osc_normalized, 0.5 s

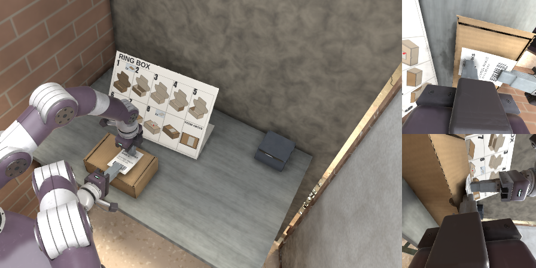R 458 70 962, 97 2 -24, 24 0 97, 0. L 542 70 961, 2 0 -100, -100 -3 -2, 0. Base. Camera -23 -430 2056, 56 24 -79, 49 -87 9

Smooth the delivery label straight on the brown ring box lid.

[-0.002, 0.000, 0.001, 0.000, 0.000, 0.000, 1.00, 0.000, 0.000, -0.044, 0.000, 0.000, 0.000, 1.00, 0.000, 0.000, 0.000]
